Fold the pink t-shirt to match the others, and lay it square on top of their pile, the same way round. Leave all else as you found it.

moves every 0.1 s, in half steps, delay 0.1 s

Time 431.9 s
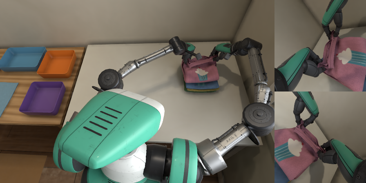C557 R590685413497600505454494589000t523560617i520587629m504548624r488571622l473587610e589646309 L552685417505600507437508423001t515468625i522450626m503454625r488454621l473412610e457650360

R499474497503500502500 L499474494501500498500
R498472496 L497474493501502498500
R499474494504500501500 L498474492502502497500
R499472494 L498474492504500498500
R499474494503500502500 L498474492
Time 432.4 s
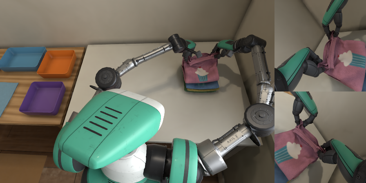C557 R590679412496600509454490588000t523560617i520587629m504548624r488571622l473587610e589645307 L552679416507599508437511423001t515468625i522450626m503454625r488454621l473412610e455647360

R500474493 L497472491501500498500
R499474490502500501500 L498474489501500498500
R500472486502500501500 L498474484e491478496
R499472483503500502500 L499474480
R500474478 L498472477501500498500
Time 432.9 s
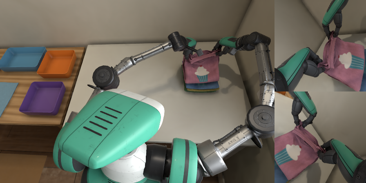C557 R590673410494599510454488588000t523560617i520587629m504548624r488571622l473587610e590643305 L552673413508599510437513423001t515468625i522450626m503454625r488454621l473412610e453643360

R498472477 L499472476
R500474474502500501500 L498474475501500498500
R499474473503500502500 L499474473
R499474473 L499474473503500499500
R499474473502500501500 L499474473
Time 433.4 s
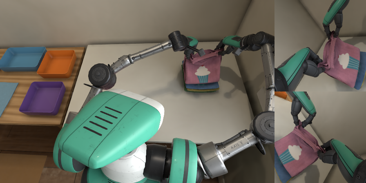C557 R589666404493599513454485588000t523560617i520587629m504548624r488571622l473587610e592642298 L552666407510599511437515423001t515468625i522450626m503454625r488454621l473412610e451639359

R499474473502500501500 L497474472
R499474473502500501500 L497474472501502498500
R499472473502500501500 L497474472
R499474473502502501500 L497474472501500498500
R498474470502502501500 L498474470
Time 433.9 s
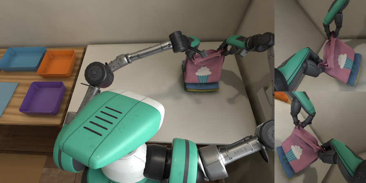C557 R589660398493599514454484587000t523560617i520587629m504548624r488571622l473587610e593642293 L551660401511599513437516424001t515468625i522450626m503454625r488454621l473412610e449636359

R498474470 L499474468503500499500
R498476470502500501500 L497476467
R497478467502500501500 L497478467
R499480466502502501500 L496482469501500498500e491480492
R499484466502502501500 L499484466
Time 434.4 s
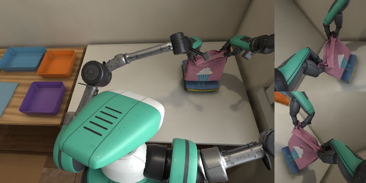C557 R589654390492598516455482588000t523560617i520587629m504548624r488571622l473587610e596644285 L551654392511598514438518424001t515468625i522450626m503454625r488454621l473412610e447631357

R497486465502500501500 L497484465
R498486463 L497486460
R499488461502500501500 L496488459501500498500
R499488458 L497490457
R497492460 L497492460
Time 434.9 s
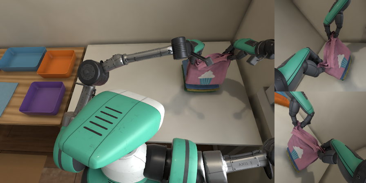C557 R589651382491598518456480588000t523560617i520587629m504548624r488571622l473587610e597647280 L550651384513598515438520424001t515468625i522450626m503454625r488454621l473412610e445628355

R497494465 L499494466
R498502470 L499504473
R499512476497498501500 L498512477499502502500
R500524481496496499500 L499524480498500503500
R499532487494496498500 L500532486495500504500e499502502
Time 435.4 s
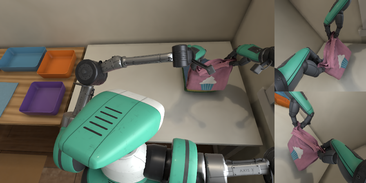C557 R588651373491598518456480587000t523560617i520587629m504548624r488571622l473587610e599653273 L550651375513598515438520424001t515468625i522450626m503454625r488454621l473412610e445627355

R498528496 L501530496
R498518506 L499518509
R500512519 L500510519
R502508530 L500508529
R502508537 L500508536
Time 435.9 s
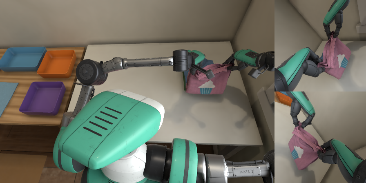C557 R588657374492598515454482587000t523560617i520587629m504548624r488571622l473587610e599652274 L550657376511598513437517424000t515468625i522450626m503454625r488454621l473412610e445629356

R501508539 L500508540
R501506539 L501506539
R502506537 L502506537
R503508533 L501508532
R500510529 L500510529
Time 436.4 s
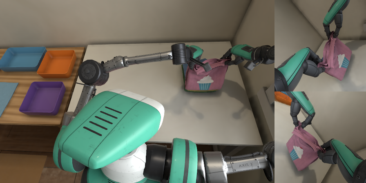C557 R589659384491598515454483587000t523560617i520587629m504548624r488571622l473587610e597647281 L551659386511599513437517424000t515468625i522450626m503454625r488454621l473412610e445632358

R501510527 L501508527
R501510524 L501510524500498500500
R502510523 L501510524
R500510522 L501510524e503502499
R500510522501500498500 L500510522
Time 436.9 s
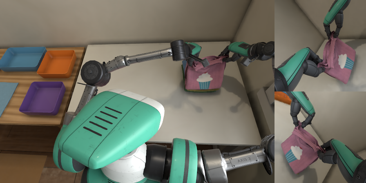C557 R589662390491598515454483587000t523560617i520587629m504548624r488571622l473587610e596646285 L551662392511599513438517423000t515468625i522450626m503454625r488454621l473412610e446635359

R500510522 L500510522
R500508522 L501510520
R501510520 L500510519
R501512517 L501510517
R500508514 L501508517500498500500
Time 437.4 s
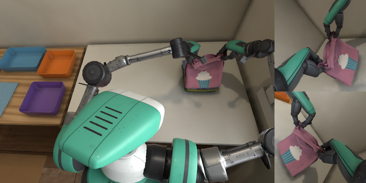C557 R589665396492599515454483587000t523560617i520587629m504548624r488571622l473587610e595644290 L551665398511599513438517423000t515468625i522450626m503454625r488454621l473412610e447637360

R499506509 L501506510
hold
R500498500
hold
hold
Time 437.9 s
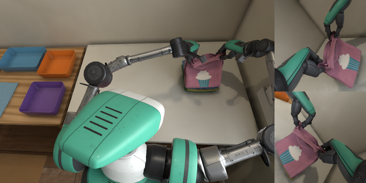C557 R589666398492598515454483587000t523560617i520587629m504548624r488571622l473587610e595644291 L551666400511599513439517423000t515468625i522450626m503454625r488454621l473412610e448637360

hold
R501504503 L499502504
R500508507 L499506509
R500512512498500499500 L500512512
R500514514 L501514513
R500514514498502499500 L500516514
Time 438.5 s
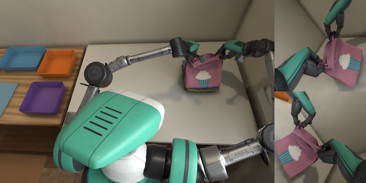C557 R589668399492599515454483587000t523560617i520587629m504548624r488571622l473587610e594644293 L551668402511599513439517423000t515468625i522450626m503454625r488454621l473412610e448639360

R501514513498502499500 L500514514499500502500
R501516513498500499500 L499516516
R500518514498500499500 L500518514
R499518516497500498500 L501520517
R500520514 L501518517499500502500
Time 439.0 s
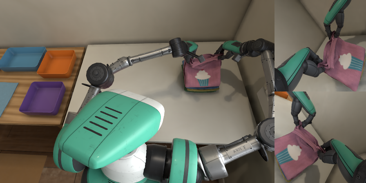C557 R589672403493599513454485588000t523560617i520587629m504548624r488571622l473587610e593644297 L551673406510599512439516422000t515468625i522450626m503454625r488454621l473412610e449642361

R500520514497498498500 L501520517
R501520513 L502522516499500502500
R500520514497500498500 L502522516499498502500
R501522513497500498500 L502520516497498501500
R501522513497498498500 L500520514497498501500
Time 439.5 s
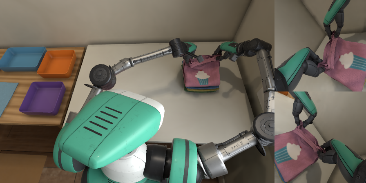C557 R590678407495599510453489588000t523560617i520587629m504548624r488571622l473587610e592644301 L552678410508599511439514422000t515468625i522450626m503454625r488454621l473412610e451645361

R501522513497498498500 L500522514
R498520513 L501522513499500502500
R498520513497500498500 L501520513499500502500
R500520512 L501518513499498502500
R501520510497500498500 L501518513499498502500
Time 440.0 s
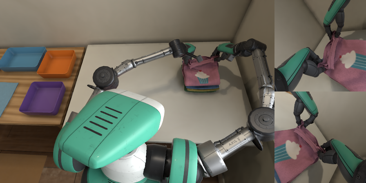C557 R590684410496600507452492587000t523560617i520587629m504548624r488571622l473587610e590645306 L552684414507599510440512421000t515468625i522450626m503454625r488454621l473412610e453649362

R501516510 L501518510e511504498
R501516510498500499500 L501516510
R499514509498500499500 L499512509500498500500
R498512506 L500514507
R499506504
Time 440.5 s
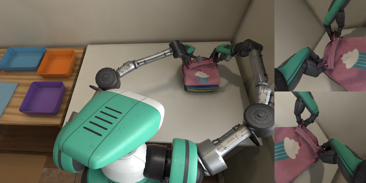C557 R590688412497600505452494587000t523560617i520587629m504548624r488571622l473587610e589646309 L552688416507599509441511420000t515468625i522450626m503454625r488454621l473412610e455650361

R502502501 L499502502
hold
hold
hold
L500500500499500502500
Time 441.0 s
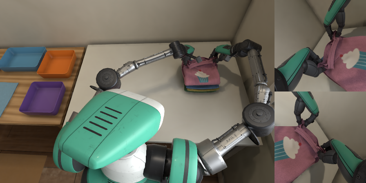C557 R590689413497600505452494588000t523560617i520587629m504548624r488571622l473587610e589647309 L552689417507599509441511420000t515468625i522450626m503454625r488454621l473412610e455651361

hold
Rt495504498m500498499r500502500 Lt503472488i498514493m502503497r499496501
Rt493482505i500499499m499512501r500507500 Lt501492496i499495500m500488501r498483503
Rt493462508i501502498m499531503r500512500l499502499 Lt501517500i501471502m499466502r498466502l501500500
Rt493450506i501502497m500534502r500512500 Lt501528500i502470500m500465501r499469501l500498499
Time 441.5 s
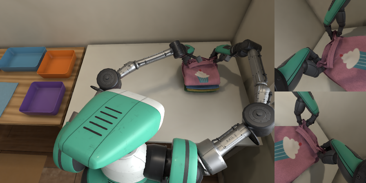C557 R590689413497600505452494588015t518544622i520585629m503562626r488578622l473587610e589647309 L552689417506599508441510420014t515468623i520439627m502439627r486436624l472412610e456651361

Rt496461502i501504497m501523500r500509499 Lt500529500i501476498m502478498r501478498l500498499
Rt499480499i500501498m501511498 Lt500514500i500488498m502489498r501491498
Rt500494499l500503499 Lt500503500r501495499
Rm500502500 Li500498500l500497499
hold
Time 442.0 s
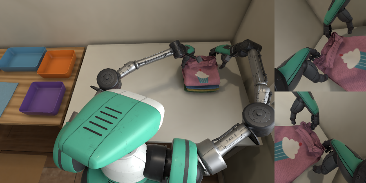C557 R590689413497600505452494588065t515507624i521587626m504587625r487587621l473586610e589647309 L552689417506599508441510420065t515493624i521413626m504414625r487414622l473414610e456651361

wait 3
R499498502 L500498500501500498500
R498498503502502501500 L501498503
R497498508 L499498504504498498500
R497498508503502502500 L501496506504498498500e498510503
R497496508504500501500 L501496506504498498500e499512504
R498498506504502501500 L500498507502498497500
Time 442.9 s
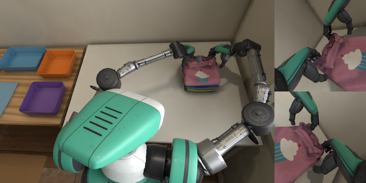C557 R589689414496600506453492588065t515507624i521587626m504587625r487587621l473586610e588647310 L552688418507599511442513420065t515493624i521413626m504414625r487413622l473414610e455652362

R497496508504502501500 L501496506504498498500
R498498506503502502500 L501496506504498498500
R497498508503500502500 L502498504504498498500
R499498509503500502500 L501498506504498498500
R497498508503502502500 L500498507504498498500
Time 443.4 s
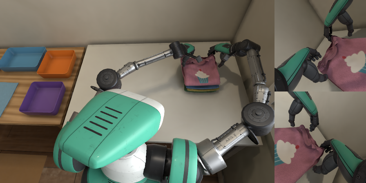C557 R589688417495599510454489588065t515507624i521587626m504587625r487587621l473586610e588648311 L553688420509599513444516419065t515493624i521413626m504414625r487413622l473414610e455652362

R497496508503502502500 L498496506504496498500
R497496508503502502500 L499496504
R497498508504502501500 L502496504504498498500
R497498508504502501500 L501498506
R498498506 L501498506504498498500
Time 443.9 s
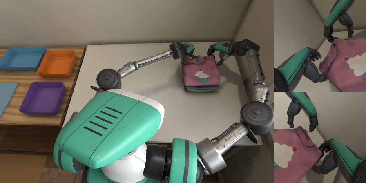C557 R588688419494599512455486588065t515507624i521587626m504587625r487587621l473586610e588648311 L553687421510598516446519418065t515493624i521413626m504414625r487413622l473414610e455652362

R498496506503500502500 L500498507
R497498508503502502500 L501498506504498498500
R497498508505502503500 L501498506504498498500
R497498508 L501496506504498498500
R498498506504502501500 L501496506502498497500
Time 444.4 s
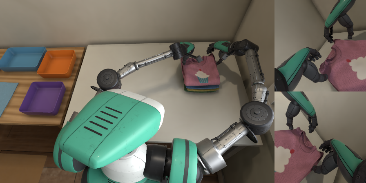C557 R588687421492598516457482588065t515507624i521587626m504587625r487587621l473586610e588649312 L553687423512597520447523418065t515493624i521413626m504414625r487413622l473414610e455652362

R497496508504502501500 L502498504502498497500
R497498508503502502500 L499498504504498498500
R497496508503500502500 L499496504504498498500e502510504
R497498508503500502500 L500496507504498498500
R497496508503502502500 L501498506504498498500
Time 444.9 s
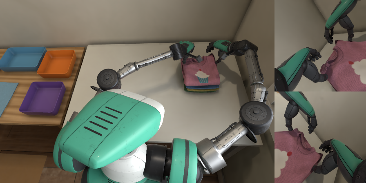C557 R587687423491598519458479588065t515507624i521587626m504587625r487587621l473586610e588649312 L554686425514597522449526418065t515493624i521413626m504414625r487413622l473414610e455654362

R497500508503502502500 L501500506504498498500
R497498508504502501500 L501498506504498498500
hold
L502498501501498498500
hold
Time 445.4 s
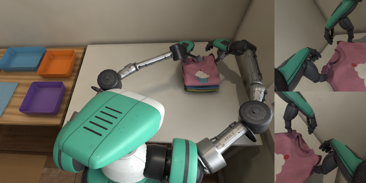C557 R587687425490597522459476588065t515507624i521587626m504587625r487587621l473586610e588649313 L554686426515596525451529418065t515493624i521413626m504414625r487413622l473414610e456654362

hold
L498498499
hold
R500498500
hold
